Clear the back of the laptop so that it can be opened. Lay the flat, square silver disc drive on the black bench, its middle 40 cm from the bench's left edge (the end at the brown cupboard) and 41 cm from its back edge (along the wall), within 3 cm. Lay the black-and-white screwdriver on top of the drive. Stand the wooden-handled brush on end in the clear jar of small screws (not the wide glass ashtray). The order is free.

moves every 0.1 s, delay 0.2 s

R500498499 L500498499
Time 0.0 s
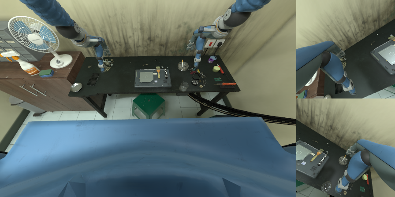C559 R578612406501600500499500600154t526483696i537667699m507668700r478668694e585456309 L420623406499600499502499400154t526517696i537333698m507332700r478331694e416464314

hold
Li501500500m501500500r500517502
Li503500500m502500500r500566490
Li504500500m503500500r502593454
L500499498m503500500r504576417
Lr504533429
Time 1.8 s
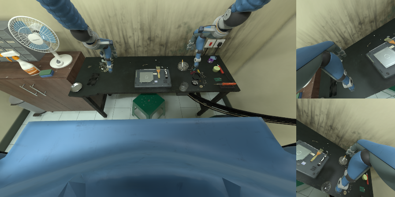C559 R578612406501600500499500600154t526483696i537667699m507668700r478668694e585456309 L435629408499600498502498400142t526509699i542342700m511340700r481435605e431469319

L552520504t500503499i500499499m500499500r500500503
L552520504t500499500i500501500m500501500r500499499
L553521503t500503499i500498499m500499499r500500502
L553520504m500498500
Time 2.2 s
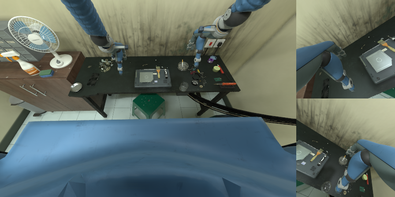C559 R578612406501600500499500600154t526483696i537667699m507668700r478668694e585456309 L452636410499600498502498400139t526507699i542343700m511341700r481435604e448476321

L554519504
L550517505i500499500
L544516504e535528502
L538515503e520525506
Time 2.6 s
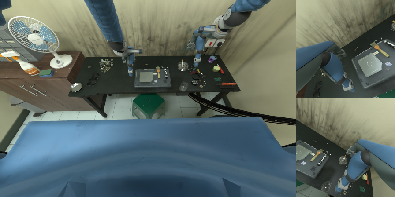C559 R578612406501600500499500600154t526483696i537667699m507668700r478668694e585456309 L470643412499600498502498400145t526511698i542340699m511339700r482435607e465484321

L534513503e507521509
L534512503e501520511
L534512503e499521512
L534517503e499526514
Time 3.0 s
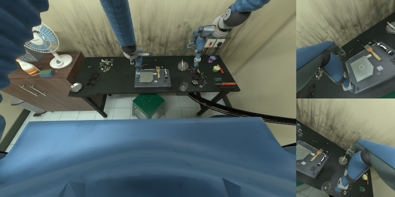C559 R580610406501600500500500600154t526483696i537667699m507668700r478668694e586454308 L485646414498600498501498400145t526511698i542340700m511339700r482435607e472488323

L531524503e498531516
L523530502e491536521
L513534500e480537525
L504531500e472535526
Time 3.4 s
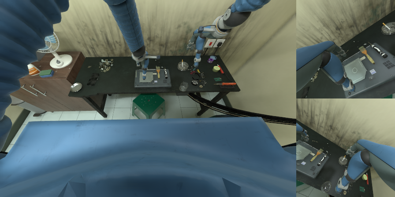C559 R578612406501600500499500600154t526483696i537667699m507668700r478668694e584456309 L493656415498600498502498400145t526511698i542340700m511339700r482435607e471497326

L500525500e469531524
R498498498 L498515499e474523518
L499506499501500498500e485515511
hold
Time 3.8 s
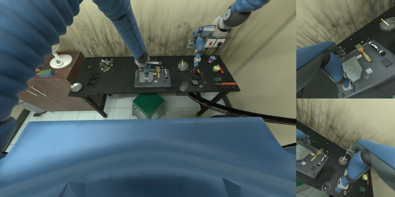C559 R577612406501600500499500600154t526483696i537667699m507668700r478668694e584456309 L494666416498600498502498400145t526511698i542340700m511339700r482435607e463506332

hold
hold
hold
hold
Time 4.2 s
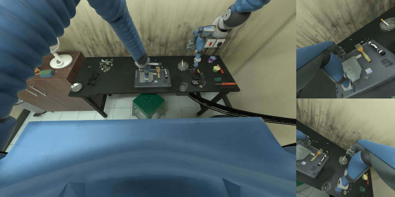C559 R578612406501600500499500600154t526483696i537667699m507668700r478668694e584456309 L495666416499600499502499400145t526511698i542340700m511339700r482435607e461506334

L498499498
L497498497
hold
L497497497
hold
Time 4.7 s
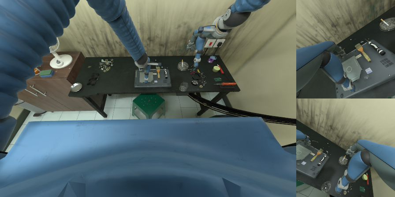C559 R577612406501600500499500600154t526483696i537667699m507668700r478668694e584456309 L495666416499600499502499400145t526511698i542340700m511339700r482435607e460506334

hold
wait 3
Le498508503
L499500499e494510505
L499501498e491511506
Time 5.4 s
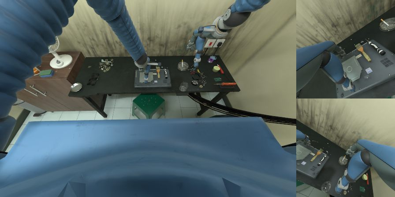C559 R577612406501600500499500600154t526483696i537667699m507668700r478668694e584456309 L494666415499600499502499400145t526511698i542340700m511339700r482435607e459506334

L499502499e491511506
L498502499e491513507
L499503499e490513507
L498504499e490514507
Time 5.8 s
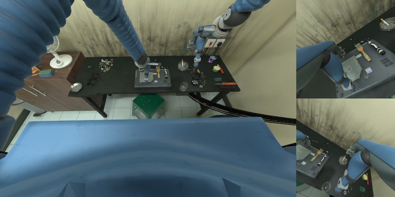C559 R577612406501600500499500600154t526483696i537667699m507668700r478668694e584456309 L495667416499600499502499400145t526511698i542340700m511339700r482435607e456507335

L499504499e490515507
L499504499e489515507
L499504499e490516507
L499504499e489516507
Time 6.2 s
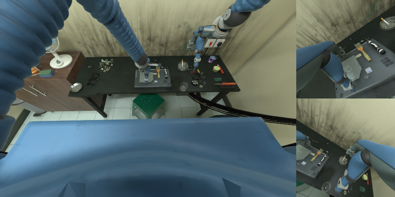C559 R577612406501600500499500600154t526483696i537667699m507668700r478668694e584456309 L495668416499600499502499400145t526511698i542340700m511339700r482435607e452510337

L499504498e492515506
L499503499e495512504
L499502500
L499503500
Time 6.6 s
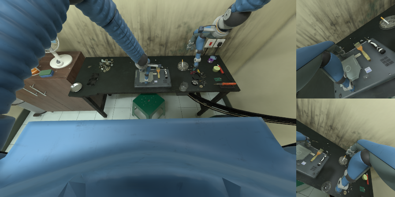C559 R577612406501600500499500600154t526483696i537667699m507668700r478668694e584456309 L495670416499600499502499400145t526511698i542340700m511339700r482435607e448513339

L499504499
L499504498
L500504498
L500504498
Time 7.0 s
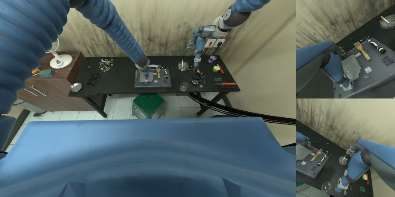C559 R577612406501600500499500600154t526483696i537667699m507668700r478668694e584456309 L495672416499600499502499400145t526511698i542340700m511339700r482435607e448514339

L500503498
L499503498
hold
L499498499
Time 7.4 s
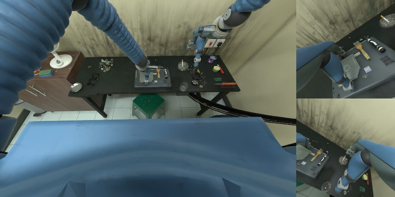C559 R577612406501600500499500600154t526483696i537667699m507668700r478668694e584456309 L495673416499600499502499400145t526511698i542340700m511340700r482435607e448516339

L499498498
hold
hold
hold
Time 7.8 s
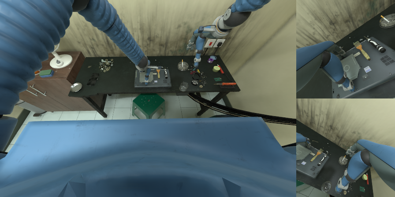C559 R577612406501600500499500600154t526483696i537667699m507668700r478668694e584456309 L495673416499600499502499400145t526511698i542340700m511340700r482435607e448516340

hold
Lt500499500i500501500
Lt500494500i500505500m500505500
Li500505500
Lt500495500i500505500m500505500
Lt500495500i500505500m500505500
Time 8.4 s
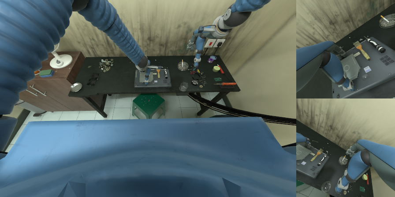C559 R577612406501600500499500600154t526483696i537667699m507668700r478668694e584456309 L495673416499600499502499400136t527506698i542345700m511343700r482435607e448515339

Lt500495500i500505500m500505500
Lt500495500i500505500m500505500
Lt500495500i500501500m500505500
Lt500495500i500499500m500505500
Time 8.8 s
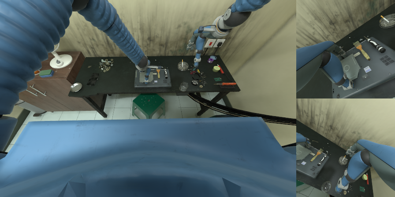C559 R577612406501600500499500600154t526483696i537667699m507668700r478668694e584456309 L495673416499600499502499400124t527500698i542350700m511349700r482435607e448515339

Lt499500500i500501500m501500500
Lt500495501i500505501m500502500r500500498
Li500504501r500500496
Li500503500m500503500r500500495
Lt500495500r500499496
Lr500499497
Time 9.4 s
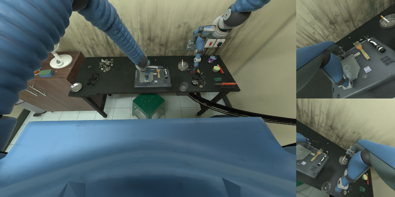C559 R577612406501600500499500600154t526483696i537667699m507668700r478668694e584456309 L495673416499600499502499400121t527498698i542351700m511351700r482435603e448515339

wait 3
L498499499
hold
hold
L498498498
L498497498
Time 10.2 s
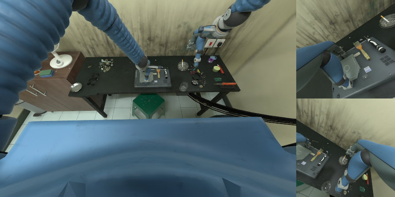C559 R577612406501600500499500600154t526483696i537667699m507668700r478668694e584456309 L495673416499600499502499400121t527498698i542351699m511351700r481434600e448515339

Lt501494501i500504501m500503500r500500499
L498497498
L498496499m500503500
L498496499t500495500
L498495498
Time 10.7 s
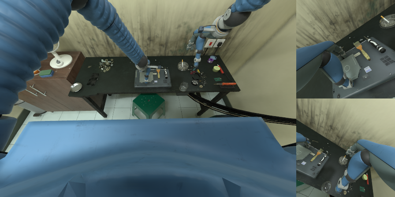C559 R577612406501600500499500600154t526483696i537667699m507668700r478668694e584456309 L495672416499600499502499400118t527496698i542352700m511352700r481434599e448515339

Lt499497500
Lt499497500i500503500m500502500
Lt500497500i500503500m500503500r500500499
L499499499t500496500i500503500m500503500
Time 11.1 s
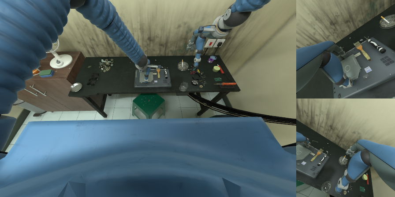C559 R577612406501600500499500600154t526483696i537667699m507668700r478668694e584456309 L495671416499600499502499400111t527492698i542355700m511354700r482434599e448514339

Li500502499m500505500r500501508
Li500502499m500505500r500501508
Lt500514500i500490500m500491500
L499499499t500523499i500481500m500478499
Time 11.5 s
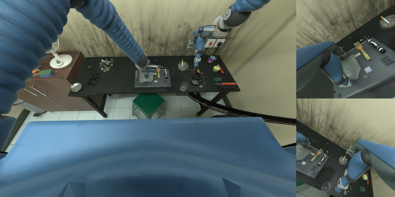C559 R577612406501600500499500600154t526483696i537667699m507668700r478668694e584456309 L495671416499600499502499400103t527488698i542359700m511359700r482435603e448514339

L499499499501500500500t501526498i500481500m500469499
L499498500t500518498m500483500
L499498500t500508498m500495500
L499498500501500500500t499501500i500495499
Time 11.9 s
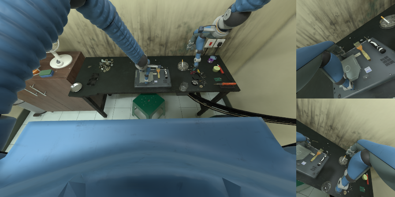C559 R577612406501600500499500600154t526483696i537667699m507668700r478668694e584456309 L495671416499600499502499400153t527514697i542338700m511332699r482435606e448514339

L499499500
L500499500502500500500
L500499501
hold
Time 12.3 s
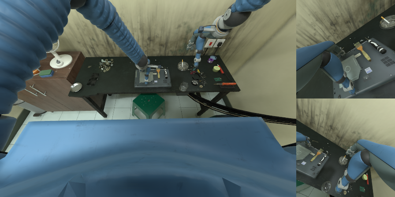C559 R577612406501600500499500600154t526483696i537667699m507668700r478668694e584456309 L495671417499600500502500400154t526518696i542333699m511332699r482435606e448514339

L499499501501500500500
L499499500501500500500
L499499500
L499499500501500500500
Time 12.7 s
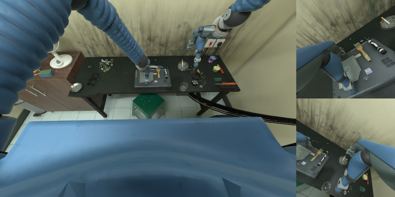C559 R577612406501600500499500600154t526483696i537667699m507668700r478668694e584456309 L495672418499600502502502400154t526517696i542333699m511332699r482435606e448515339

L499499500501500500500
L499499500501500500500
L499499500501500500500
L499500500
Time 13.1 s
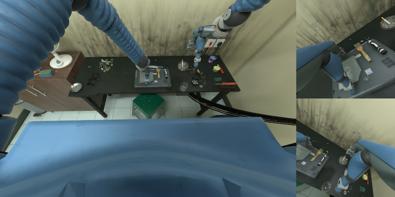C559 R577612406501600500499500600154t526483696i537667699m507668700r478668694e584456309 L495672418499600503502503400154t526517696i542333699m511332699r482435606e448516340

hold
L499501499
L499501498
L498501498
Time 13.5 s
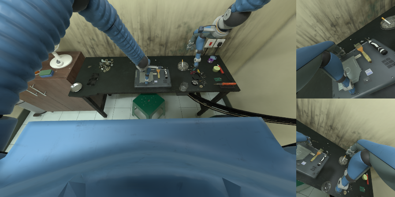C559 R577612406501600500499500600154t526483696i537667699m507668700r478668694e584456309 L495672419499600503502503400154t526517696i542333699m511332699r482435606e448516340

L498501498
L498501499
L498501499
L498501499
